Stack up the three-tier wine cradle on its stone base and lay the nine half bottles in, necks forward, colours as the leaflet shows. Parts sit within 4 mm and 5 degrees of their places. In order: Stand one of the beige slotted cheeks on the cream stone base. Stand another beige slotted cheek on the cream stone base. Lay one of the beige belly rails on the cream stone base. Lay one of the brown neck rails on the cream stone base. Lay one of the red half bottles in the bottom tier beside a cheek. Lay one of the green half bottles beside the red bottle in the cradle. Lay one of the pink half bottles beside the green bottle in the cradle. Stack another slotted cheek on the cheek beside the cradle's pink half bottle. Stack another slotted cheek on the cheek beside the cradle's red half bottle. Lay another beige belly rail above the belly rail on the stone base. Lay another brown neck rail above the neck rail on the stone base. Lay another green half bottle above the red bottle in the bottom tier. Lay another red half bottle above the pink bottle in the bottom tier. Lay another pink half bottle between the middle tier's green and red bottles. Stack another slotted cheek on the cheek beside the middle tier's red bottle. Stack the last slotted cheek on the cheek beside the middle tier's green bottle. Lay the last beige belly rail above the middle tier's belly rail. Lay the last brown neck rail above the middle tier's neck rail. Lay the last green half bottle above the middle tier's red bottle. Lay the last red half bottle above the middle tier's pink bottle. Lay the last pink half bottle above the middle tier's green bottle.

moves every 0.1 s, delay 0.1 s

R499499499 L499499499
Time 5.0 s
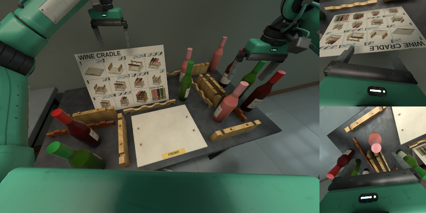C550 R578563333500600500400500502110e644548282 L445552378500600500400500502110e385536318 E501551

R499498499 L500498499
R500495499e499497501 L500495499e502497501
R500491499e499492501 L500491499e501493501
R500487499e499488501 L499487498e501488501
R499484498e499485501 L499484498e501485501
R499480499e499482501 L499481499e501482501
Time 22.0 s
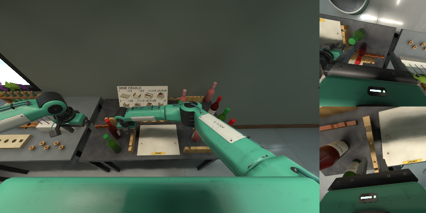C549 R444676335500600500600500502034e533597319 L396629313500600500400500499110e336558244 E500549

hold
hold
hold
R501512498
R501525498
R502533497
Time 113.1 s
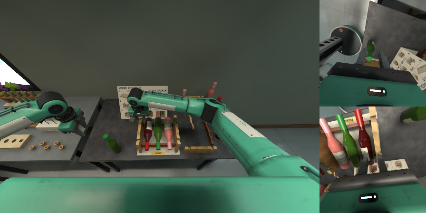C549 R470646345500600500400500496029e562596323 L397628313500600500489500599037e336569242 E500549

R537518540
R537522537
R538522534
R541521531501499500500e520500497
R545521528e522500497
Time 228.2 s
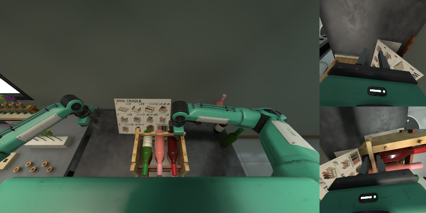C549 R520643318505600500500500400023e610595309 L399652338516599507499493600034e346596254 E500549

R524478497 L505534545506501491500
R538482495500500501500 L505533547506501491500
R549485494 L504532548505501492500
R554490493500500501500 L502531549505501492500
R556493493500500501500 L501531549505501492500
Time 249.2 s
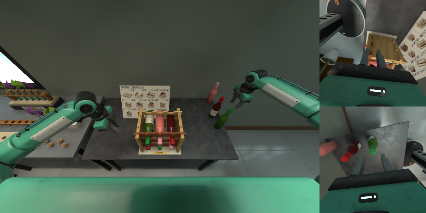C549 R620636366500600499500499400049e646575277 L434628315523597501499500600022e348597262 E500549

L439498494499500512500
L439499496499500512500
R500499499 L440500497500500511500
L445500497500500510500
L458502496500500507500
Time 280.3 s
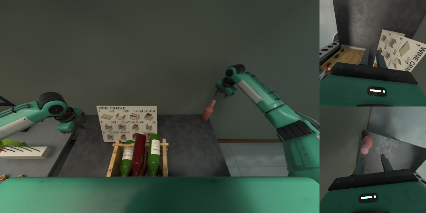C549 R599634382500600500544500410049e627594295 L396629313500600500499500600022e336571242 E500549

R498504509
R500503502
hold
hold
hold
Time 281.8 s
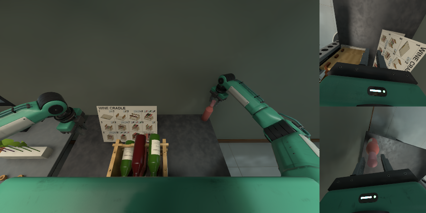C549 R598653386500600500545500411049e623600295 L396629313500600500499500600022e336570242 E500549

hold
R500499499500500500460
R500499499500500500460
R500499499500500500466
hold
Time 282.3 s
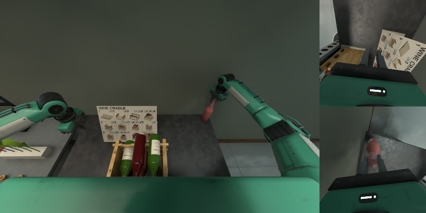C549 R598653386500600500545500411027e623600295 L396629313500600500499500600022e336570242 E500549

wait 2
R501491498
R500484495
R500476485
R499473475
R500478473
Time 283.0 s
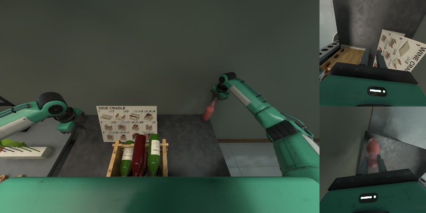C549 R598648382500600500545500411027e627598291 L396629312500600500499500600022e335570241 E500549

R501486480 L500499498
R501494490
hold
hold
hold
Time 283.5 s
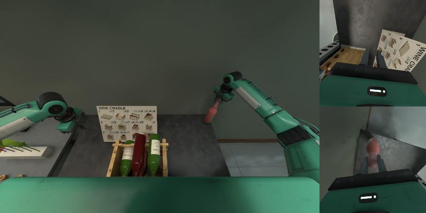C549 R598644376500600500545500411027e630598288 L396629313500600500499500600022e335571241 E500549

hold
hold
R500496498
hold
hold
hold
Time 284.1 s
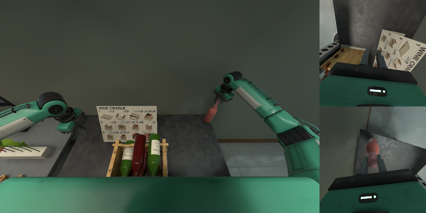C549 R598643375500600500545500411027e630598288 L396629313500600500499500600022e335570241 E500549

B497501500
B489505500
R500496497 B477511500
R499494495 B465516501
B454521501
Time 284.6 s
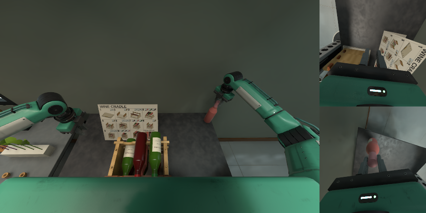C549 R598644374500600500545500411027e630597285 L396629311500600499499501600022e334570239 E500549

B446525501
B442527501
B440527501
B442526501
B445525501
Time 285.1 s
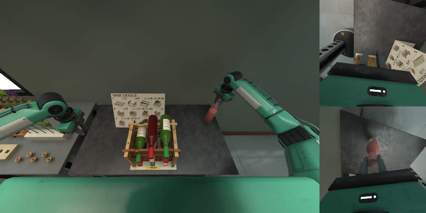C549 R599643375500600500545500411027e631598288 L396629313500600500499500600022e336570242 E500549

B452522501
B462518501
B473512501
B485507500
hold
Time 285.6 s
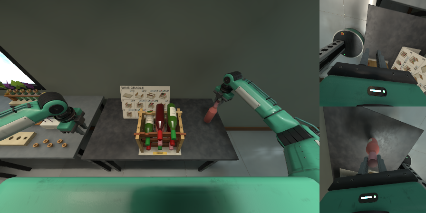C549 R599643377500600500545500411027e631598290 L396629314501600500499500600022e337571244 E500549

hold
hold
hold
hold
hold
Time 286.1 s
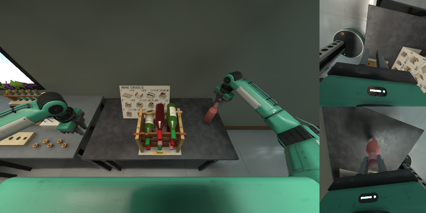C549 R599643375500600500545500411027e630598288 L396629313500600500499500600022e335570241 E500549

hold
hold
hold
hold
R499484498501500500500
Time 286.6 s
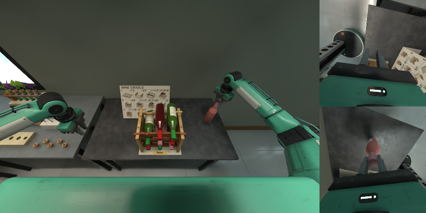C549 R598643375500600500545500411027e630598288 L396629313500600500499500600022e335570241 E500549

R497470498502501501500
R492454499506502503500
R486447500510503504500
R478447501514504506500
R470454500516505507500
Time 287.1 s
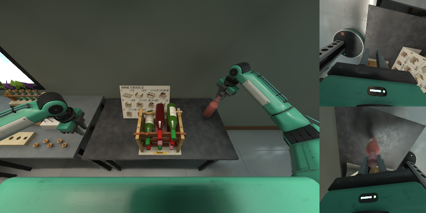C549 R593623376495599513541514410027e634593287 L396629313500600500499500600022e335570241 E500549

R461463500518505508500
R455471501518505507500
R450480501518505507500
R447488500518505507500
R447494499518505507500
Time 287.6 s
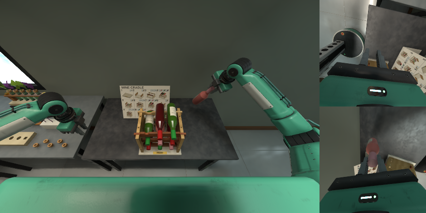C549 R570611377486588545528547417027e632598285 L396629313500600500499500600022e336571242 E500549

R449497498518505506500
R449499496519505506500
R449499493519504506500
R450499489519504506500
R452499486519504505500
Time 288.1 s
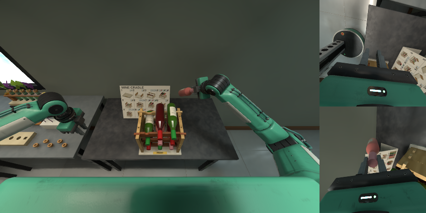C549 R544611375484567573515574435027e622611286 L396629313500600500499500600022e336570242 E500549

R453499481519505504500
R453497477520505504500
R456495473520504504500
R458494470521504503500
R461494468521505503500
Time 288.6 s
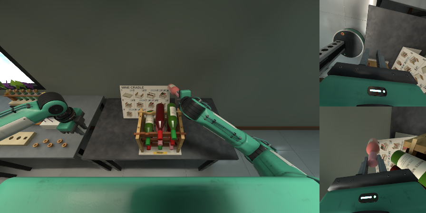C549 R520611363489538592505592462027e605629283 L396629313500600500499500600022e336571242 E500549

R463494465521505502500
R465493462521505502500
R466492460521505501500
R466493457519504501500
R465496453516504501500
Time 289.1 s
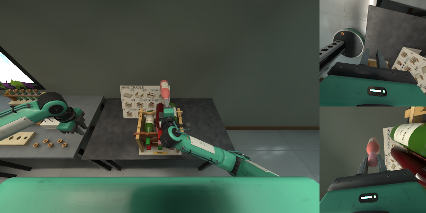C549 R501609344496505600500600495027e587643273 L396629313500600500499500600022e336571242 E500549

R466500453510502501500e465517483
R467504453506501500500e467513484
R468510455e470511482
R469516457e474510479
R474528464e483508480
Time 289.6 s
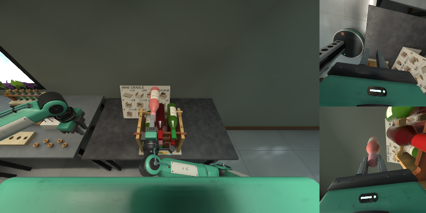C549 R484614320499498600499600502027e570651262 L396629313500600500499500600022e336571242 E500549

R481535473e492506483
R491535485e501503489
R498527494e505501495
R502515499e505499500
hold
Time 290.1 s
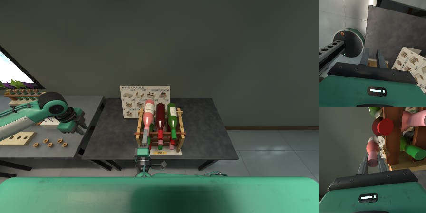C549 R478629313499499600499600501027e569653255 L396629313500600500499500600022e336571242 E500549

hold
hold
R500500499505499500500
R500505500506498500500
R500510501506498499500
R501511501
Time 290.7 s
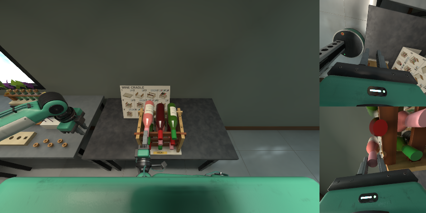C549 R478632313497496600500600504027e571653256 L396629313500600500499500600022e336571242 E500549

R501509500
R501507499
R501504499502499501500
R501502500
R502499500
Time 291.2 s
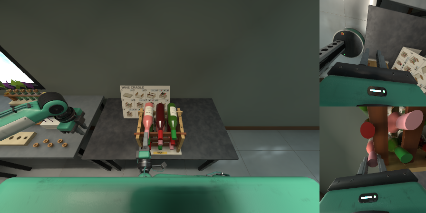C549 R478637314495497600500600503027e572653255 L396629313500600500499500600022e336571242 E500549

hold
hold
hold
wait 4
R502498499500500500514
R502498499500500500511
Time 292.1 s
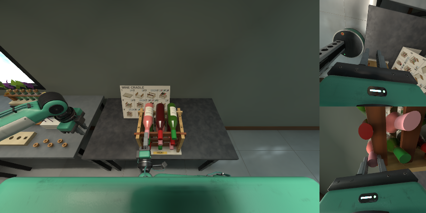C549 R478637314496497600500600503027e572653255 L396629313500600500499500600022e336571242 E500549

R501498499
hold
R501500495
R502500487e500501497
R503499478e501502493
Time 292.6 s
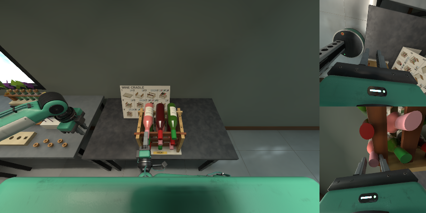C549 R478637313496497600500600503038e572653254 L396629313500600500499500600022e336571242 E500549

R505499473e503502488
R515500472e512501485
R529500475e527498486
R541499478e539494488
R548497482e546490490
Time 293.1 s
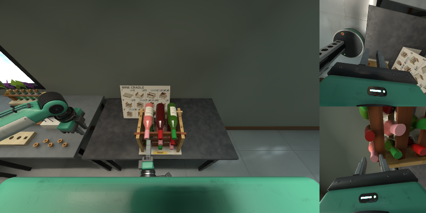C549 R486637301495497600500600502038e583652248 L396629313500600500499500600022e337571243 E500549

R551495485e549486491
R553493489e551482492
R552490494e551477495
R552489499e552473498
R551489502e550469499
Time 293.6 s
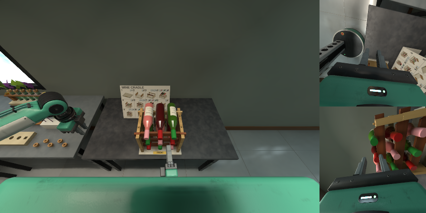C549 R512634295495498600500600502038e610642245 L396629313500600500499500600022e336571243 E500549

R549491503e548467498
R542492502e540469498
R531494501e528476498
R518496500e516486499
Re506494500
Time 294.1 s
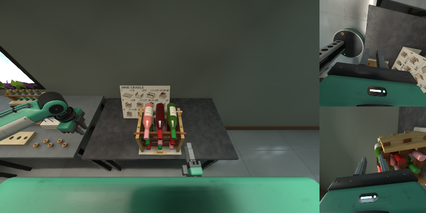C549 R532630297495497600500600503038e628628244 L396629313500600500499500600022e336571243 E500549

R502499499
hold
hold
hold
R501500499
R501501499
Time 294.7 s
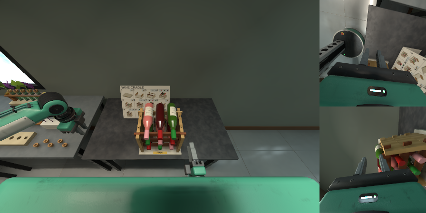C549 R533630297496497600500600503038e628628244 L396629313500600500499500600022e336571243 E500549

R500502499
hold
hold
R501499499
hold
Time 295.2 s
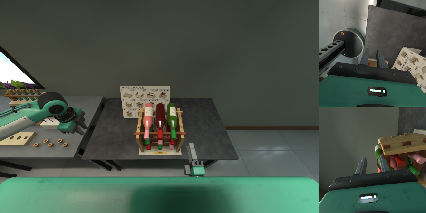C549 R533630297496497600500600503038e628628244 L396629313500600500499500600022e336571243 E500549

hold
hold
hold
hold
hold
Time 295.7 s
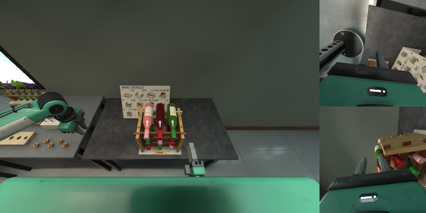C549 R533630297496497600500600503038e628628244 L396629313500600500499500600022e336571243 E500549

done
